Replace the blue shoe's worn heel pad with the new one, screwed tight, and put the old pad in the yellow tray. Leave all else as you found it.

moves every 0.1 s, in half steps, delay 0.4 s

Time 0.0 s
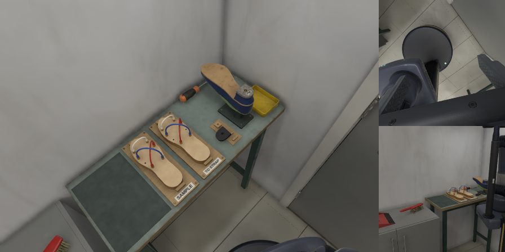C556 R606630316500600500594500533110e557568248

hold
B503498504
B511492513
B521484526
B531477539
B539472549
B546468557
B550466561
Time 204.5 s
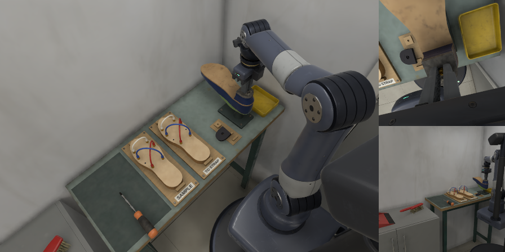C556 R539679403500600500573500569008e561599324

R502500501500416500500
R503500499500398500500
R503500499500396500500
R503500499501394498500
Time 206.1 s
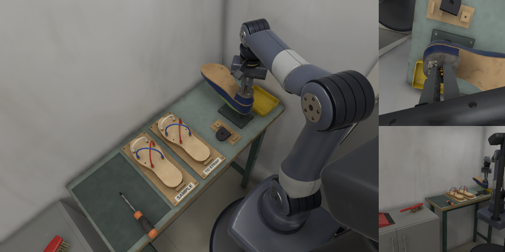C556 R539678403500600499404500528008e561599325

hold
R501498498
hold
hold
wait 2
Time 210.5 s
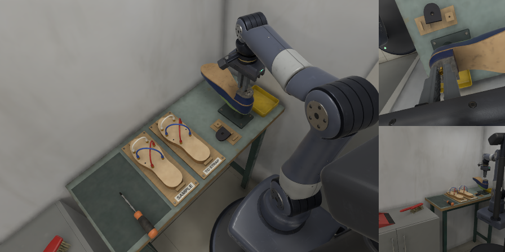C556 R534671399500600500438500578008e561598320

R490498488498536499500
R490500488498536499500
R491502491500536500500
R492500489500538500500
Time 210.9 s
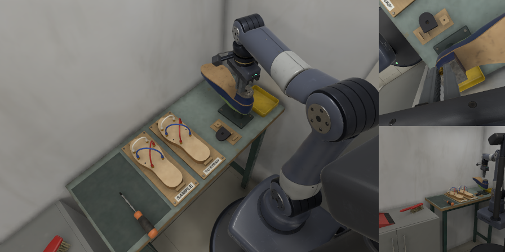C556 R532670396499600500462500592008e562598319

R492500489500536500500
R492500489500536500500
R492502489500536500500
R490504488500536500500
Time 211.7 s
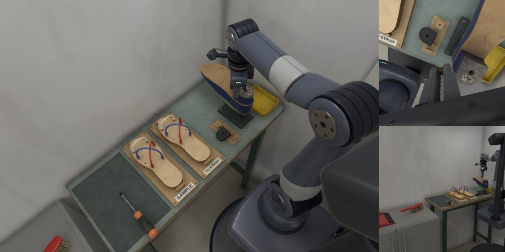C556 R527671391500600500517500598008e562598316

R488502489500536500500
R489502490500538500500
R489502490499538502500
R489502490499536502500
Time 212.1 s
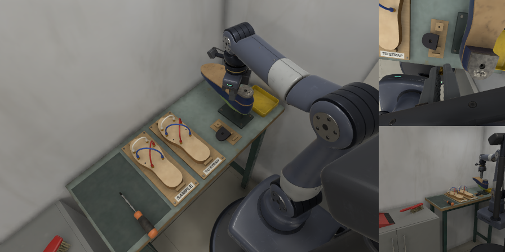C556 R525672389500600500544500590008e563598315

R491506491502536501500
R493508492503536499500
R494510490502536501500
R495512493504536502500
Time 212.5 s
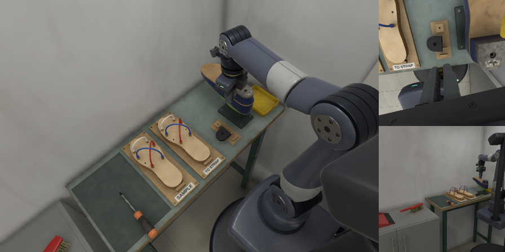C556 R522672387500600500568501573008e563598315

R494512495504536502500
R491514495504536502500
R493514496504536500500
R493514496504536500500
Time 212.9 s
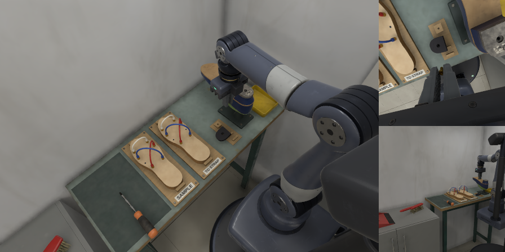C556 R521675385499600502585499552008e564598313

R494512495502536501500
R494512495504536502500
R496514495504536502500
R494514495504536502500
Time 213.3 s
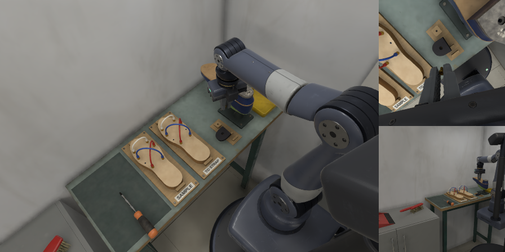C556 R519678384500600505596498527008e564598313

R494512495504536500500
R494514495503536499500
R496520495504536500500
R497524496504536500500
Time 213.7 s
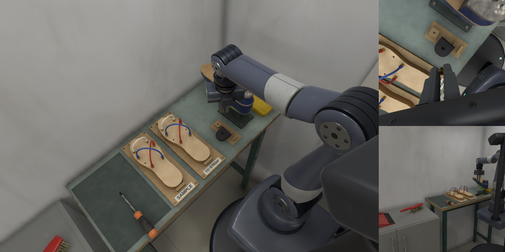C556 R517681383501600508600499499008e564598313

R499528497504536500500
R499532497504536497500
R501534498505536496500
R501536498506536496500
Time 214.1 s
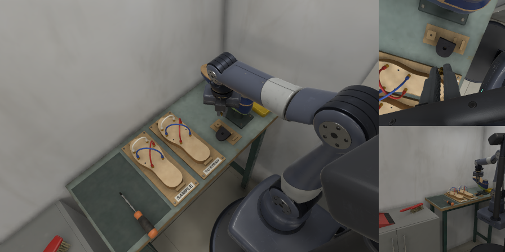C556 R516684382503599510597499474008e564598313

R501538498505536498500
R501540498504534497500
R504542500505534496500
R506540501504532497500
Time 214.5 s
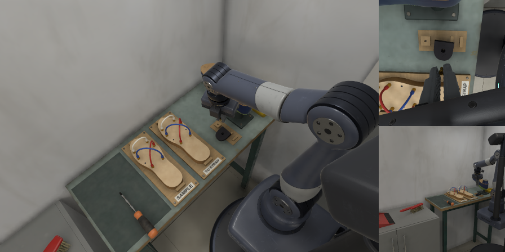C556 R516693381509599512584499446008e561598317

R508544502503524499500
R507548504503516499500
R506544505503510499500
R505534507
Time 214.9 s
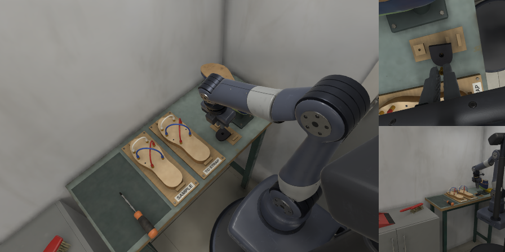C556 R517702381515598512567499426008e556599322

R503518504
hold
hold
hold
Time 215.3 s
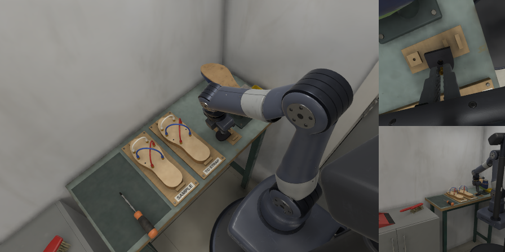C556 R518711382516598512561500421008e552600327

R502500501
R502502501
R502504501
R499506502
R499508502
R501508503
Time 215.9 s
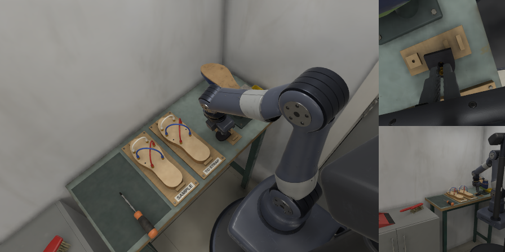C556 R518712382516598512561500421008e551600327

R504506502
R502506501
R502506501
R502506501
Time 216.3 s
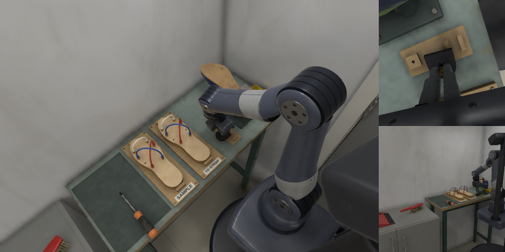C556 R518713383516598512561500421008e550600328

hold
hold
hold
R502500501
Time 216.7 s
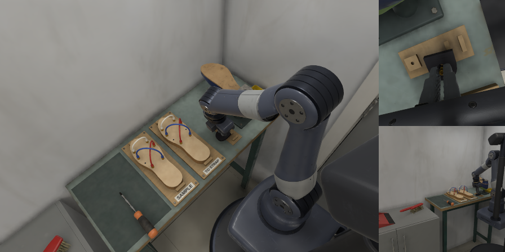C556 R518715383516598512561500421008e550600329

R502502501
R500502500
R500502500
R502502501
R502504501
hold
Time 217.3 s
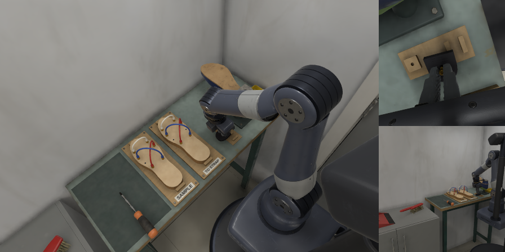C556 R518716383516598512561500421008e549600330

R502502501
hold
R503502499
R501504498
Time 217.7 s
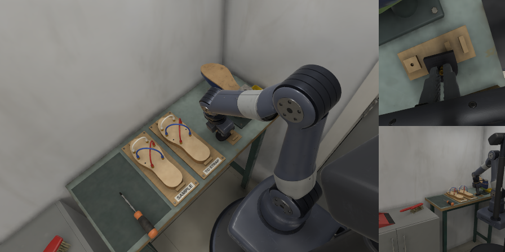C556 R518716383516598512561500421008e549601330

R500504500
R502504501
hold
hold
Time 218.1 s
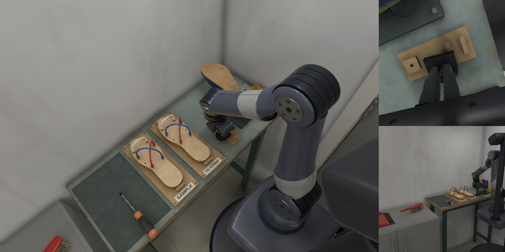C556 R518717383516598512561500421008e549601330

R502502501
hold
R500500500
hold
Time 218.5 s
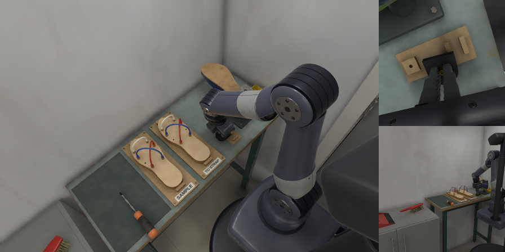C556 R518718383516598512561500421008e548601331

R502500501
hold
hold
hold
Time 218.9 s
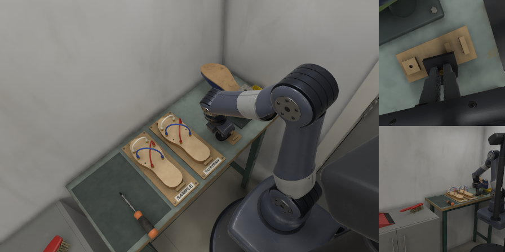C556 R518718383516598512561500421008e548601331

R503500499500500500512
hold
hold
hold
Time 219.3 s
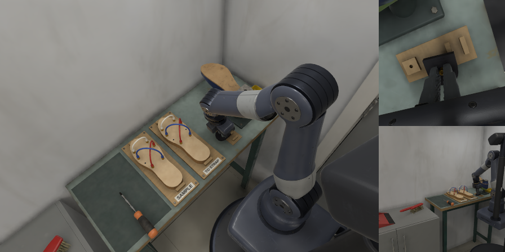C556 R518718384516598512561500421008e548601331

hold
hold
R499486497
R496472495
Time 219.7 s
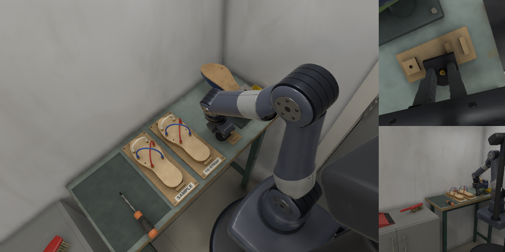C556 R518718384516598512561500421020e548601331

R491456495500496500500
R490444497499492502540
R497438496496484503500
R501438498496476503500
R499442497496472503500
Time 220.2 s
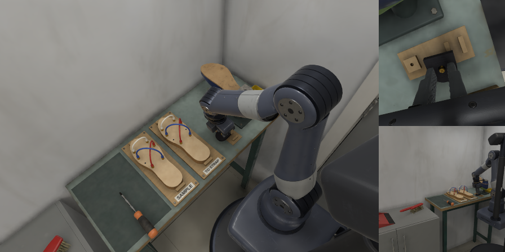C556 R518714383516598512561500421020e551600327

R497444501495468504500
R497444501494466504500
R499444502494468504500
R499452502494468504500
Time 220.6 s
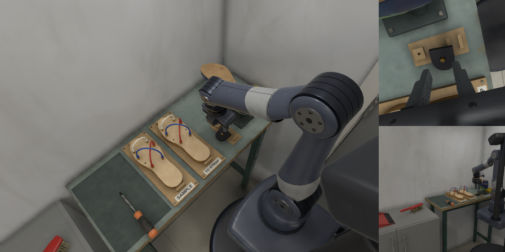C556 R517702382513598512570499429039e556599322

R503460504495466502500
R507470508495466502500
R510476512495468502500
R511478513496468500500
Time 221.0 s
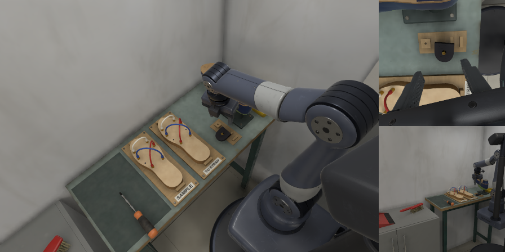C556 R516689382508599511585499448060e561598316

R513478514496468500500
R514478512495466502500
R514478512495466502500
R514478512496466500500
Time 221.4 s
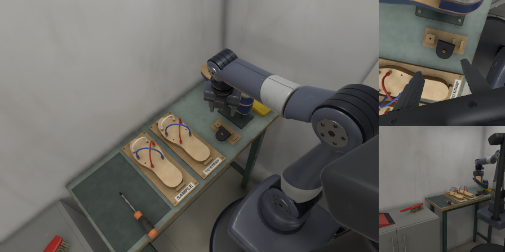C556 R517682384503600508596499472060e563598314

R514480512494468499500
R516482513496468500500
R517484515496468500500
R520484522496466500500
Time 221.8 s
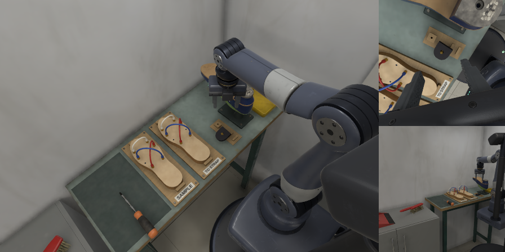C556 R520677387501600505600499500060e563598314

R525488526496466500500
R530492529498466499500
R533494533500466500500
R538500535500466500500
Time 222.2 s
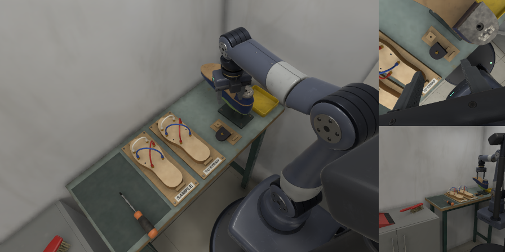C556 R524673390500600501597500525060e562598317

R538504535500468500500
R533510533500470500500
R527514530501474498500
R518516518501484498500
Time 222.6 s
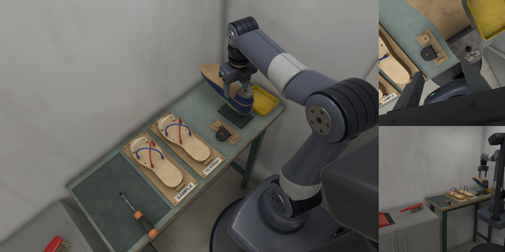C556 R530671397500600499587501550060e561598320

R512518508500490500500
hold
R502502501
R500500500
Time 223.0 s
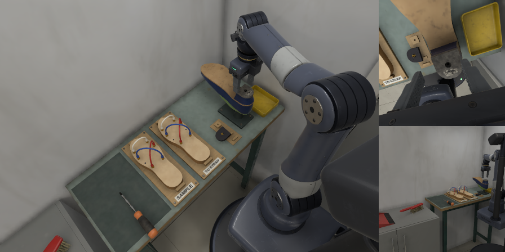C556 R537673404500600499575500567060e560599325

hold
hold
R501502498
R501504498
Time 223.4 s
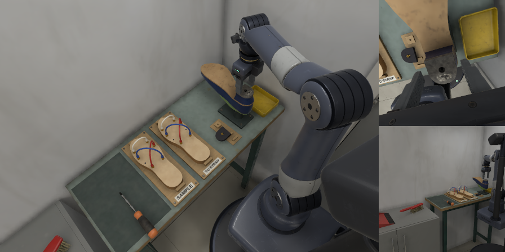C556 R538676404500600499572501569060e560599326

R501508498
R501510498502500501500
R501510498
R501510498
R501510498
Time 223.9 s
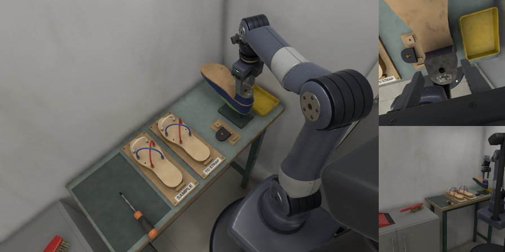C556 R538676404500600499573501569060e560599325

R501508498501502498500
R501508498
R500508500
R498506499
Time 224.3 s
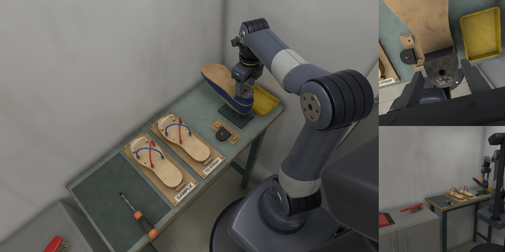C556 R538679404500600500573500569060e560599325

R498504499
hold
hold
R501500498
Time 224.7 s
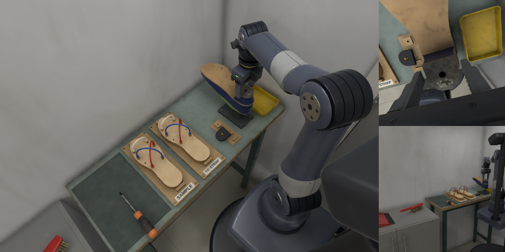C556 R538681404500600501573499568060e560599325

hold
R500500500500500500460
R504502502500500500460
R506502501500500500460
R504502500500500500490
R503502499500500500490
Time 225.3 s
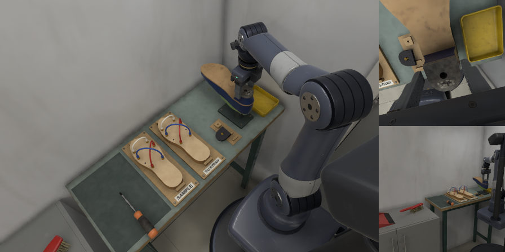C556 R538681404500600501573499568059e560599325

R503502499500500500490
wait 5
R503498499
R503496499
R503490499
R502486496
R502486496
R500488500
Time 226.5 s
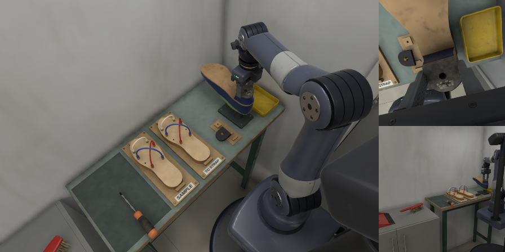C556 R538681404500600501573499568049e560599325

R501490503
R502490501
R500490500
R500492500
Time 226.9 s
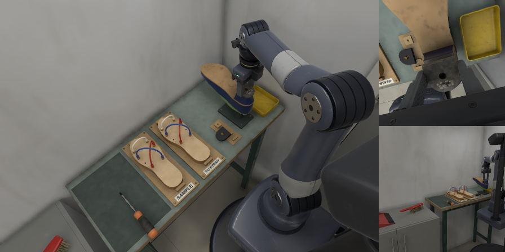C556 R538679403500600501573499568049e561599324

R501494503
R502494501
hold
hold
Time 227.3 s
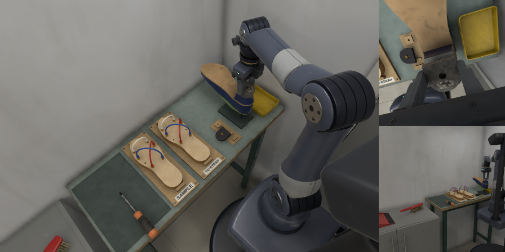C556 R538676404500600501573499568049e561599324

R500500500
hold
R504498502502504501500
R509496505501510503500
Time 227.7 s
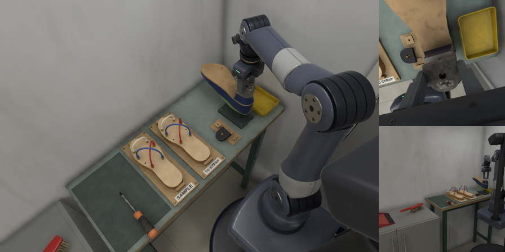C556 R538676404500600501573499568049e561599324

R517496506502518505500
R524496510504526506500
R530496511504530505500
R530494511504530505500
R529494510504530506500
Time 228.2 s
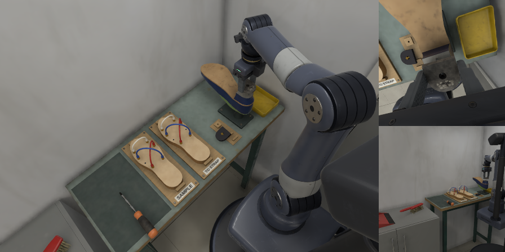C556 R540675405498600502578500562049e561598324

R528496507505530507500
R529498508505530507500
R528500507503530508500
R528506507502532510500
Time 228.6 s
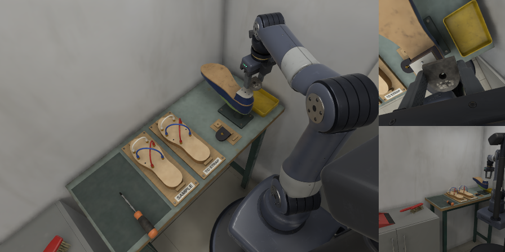C556 R547674407494600505590503543049e562598323

R531508505502532510500
R532508503502530510500
R529506504503530511500
R529506506502530510500
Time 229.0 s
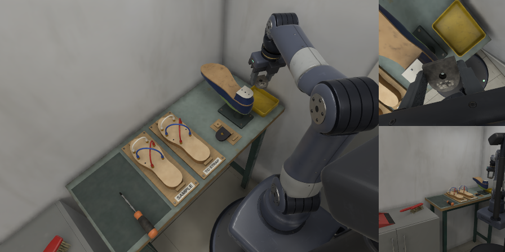C556 R553674409490599510598508521049e563598321

R529506506503530508500
R529510506503528508500
R528512507503526508500
R522520509501522507500
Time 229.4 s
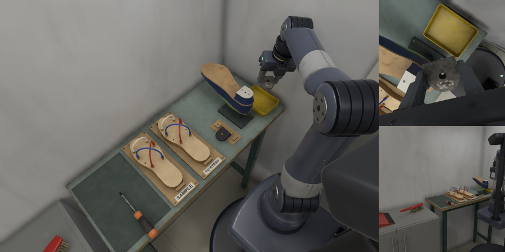C556 R559676410485598514599515500049e564598320

R511528510502516505500
R500536509501508503500
R494542508
R492544507500502500500
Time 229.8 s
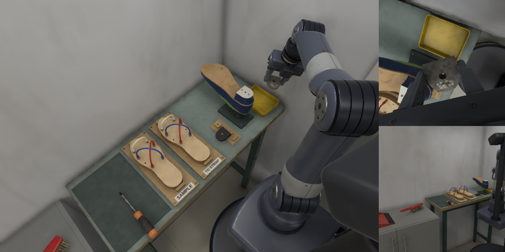C556 R565679412482596519595522478049e565598321

R494544508
R495538506
R495530506
R495516504
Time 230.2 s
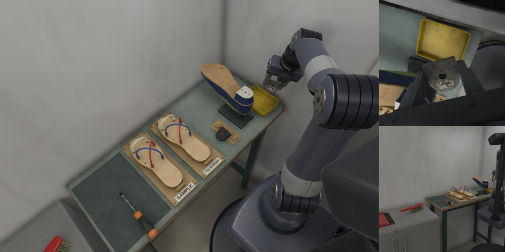C556 R564688414481596520594523474049e565599325

R497506501
hold
hold
hold
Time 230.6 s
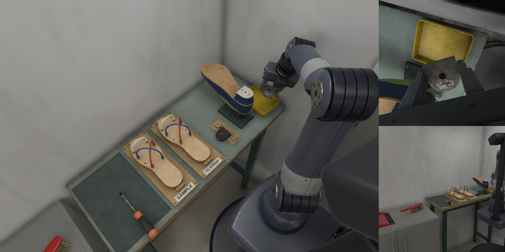C556 R563695415481596520594523474049e566599329

R500502500
R502504501
R502508501
R499508502
R498508504
R498508504
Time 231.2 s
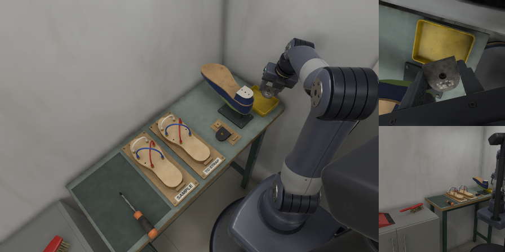C556 R563695415481596520594523474049e566599330

R497510505
R497510505
R498510504
R499508502
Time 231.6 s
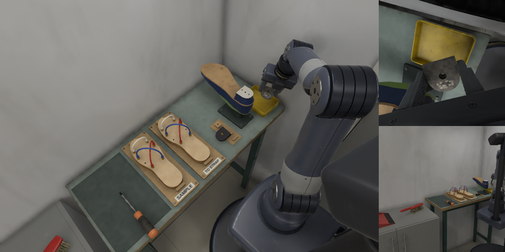C556 R563697416481596520594523474049e566600331

R497510501
R496510503
R498510504
R499510502
